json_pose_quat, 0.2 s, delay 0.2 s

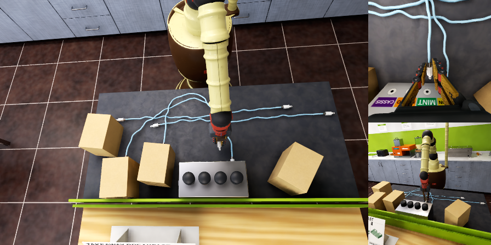R 640 -66 74, 4 -1 -100, 16 99 0, 17. Base. Camera 940 -188 1148, -38 -2 -93, 22 97 -11
{"arm": {"position": [0.640, -0.066, 0.074], "rotation": [0.021, 0.081, 0.997, -0.001], "gripper": 0.017}, "base": [0.000, 0.000, 0.000]}

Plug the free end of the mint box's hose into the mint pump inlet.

{"arm": {"position": [0.681, -0.082, 0.065], "rotation": [0.026, 0.110, 0.994, -0.001], "gripper": 0.000}}
